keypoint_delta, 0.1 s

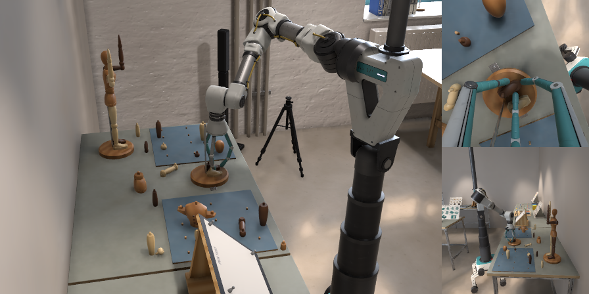R -23 1017 1766, -2 100 1, 68 2 -73, 31, tips 0 -22 199, 17 10 199, -20 12 200. Base. Camera 1050, 0 47 88, 100 0 0

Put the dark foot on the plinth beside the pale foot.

R500500500491500509508500491t500493500i507504500m495503499 B500500500
